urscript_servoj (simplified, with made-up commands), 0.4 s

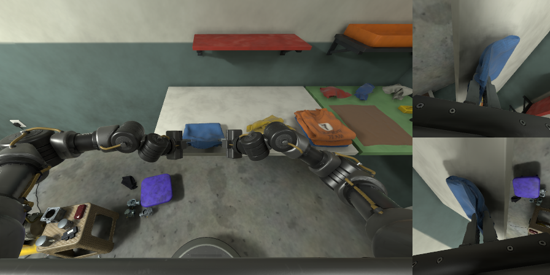R joints 49 30 -56 118 -59 -52 33, 553 -67 877, 62 45 -65, -72 0 -69, 8. L joints 69 37 -88 119 -38 -48 42, 552 83 874, 62 -44 -65, 72 1 69, 8. Torso joints 698. Base. Head 0 49. Camera 129 0 1391, 66 0 -75, 0 -100 0
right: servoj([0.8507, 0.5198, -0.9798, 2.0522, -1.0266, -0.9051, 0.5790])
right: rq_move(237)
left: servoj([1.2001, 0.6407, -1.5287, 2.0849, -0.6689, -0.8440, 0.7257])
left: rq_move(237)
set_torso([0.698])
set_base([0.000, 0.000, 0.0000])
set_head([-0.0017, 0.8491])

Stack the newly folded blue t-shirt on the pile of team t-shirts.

right: servoj([1.1468, 0.4829, -1.0568, 1.9438, -1.3020, -0.6278, 0.9566])
right: rq_move(245)
left: servoj([1.4061, 0.5893, -1.4766, 1.9953, -0.9908, -0.5396, 1.0530])
left: rq_move(245)
set_torso([0.699])
set_base([0.000, 0.000, -0.0002])
